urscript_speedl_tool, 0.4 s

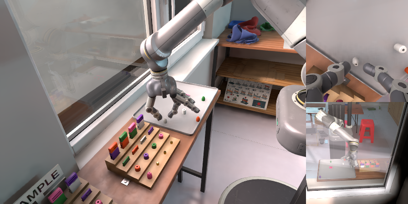R 7 505 652, 6 100 0, 99 -6 15, 23, tips 0 -24 176, 30 125 157, 0 22 178, -30 124 157. Camera 552, -5 56 83, 100 8 0

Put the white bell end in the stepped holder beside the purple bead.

speedl(in_tool([0.000, -0.003, 0.031, 0.00, 0.00, 0.00]), a=5)
rq_move(216)
set_thumb([0.000, 0.000, 0.000])
set_index([0.000, 0.000, 0.000])
set_middle([0.000, 0.000, 0.000])
set_ring([0.000, 0.000, 0.000])
